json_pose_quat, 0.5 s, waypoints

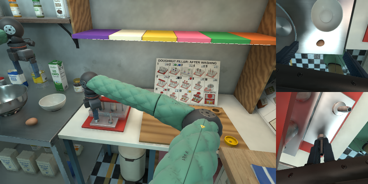R 707 116 58, 0 0 -100, -64 -77 0, 9. L 674 458 270, 0 0 -100, 0 -100 0, 110. Base. Camera 202 -290 551, 83 28 -49, 32 -95 1
{"right": {"position": [0.707, 0.116, 0.058], "rotation": [0.001, -0.940, 0.342, 0.001], "gripper": 0.009}, "left": {"position": [0.674, 0.458, 0.270], "rotation": [0.000, -1.000, 0.000, 0.001], "gripper": 0.110}, "base": [0.000, 0.000, 0.000]}

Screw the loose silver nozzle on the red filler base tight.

{"right": {"position": [0.707, 0.117, 0.059], "rotation": [0.000, -0.939, 0.344, 0.001], "gripper": 0.000}, "left": {"position": [0.674, 0.459, 0.269], "rotation": [0.001, -1.000, 0.000, 0.000]}}
